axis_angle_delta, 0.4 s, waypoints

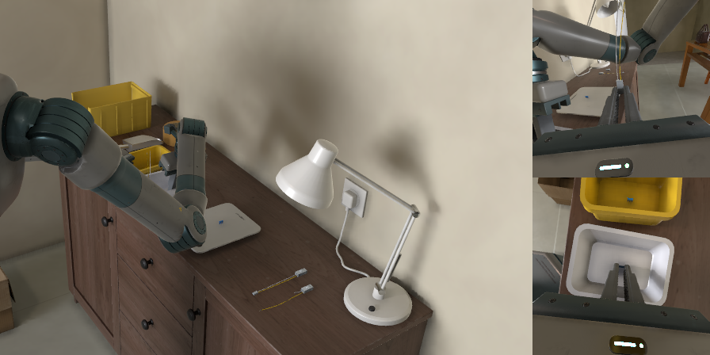R 651 -326 19, 24 25 -94, 70 -71 -1, 12. L 467 -294 117, -49 -85 -21, -86 50 0, 12. Camera -1080 -758 1114, 86 8 -50, 14 -99 8

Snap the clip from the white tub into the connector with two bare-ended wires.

right position: -0.1 0.1 4.9; rotation: -0.05 -0.40 0.92 0.6; gripper: 0.0
left position: 0.0 0.0 0.0; rotation: -0.78 -0.62 0.11 0.1; gripper: 0.0
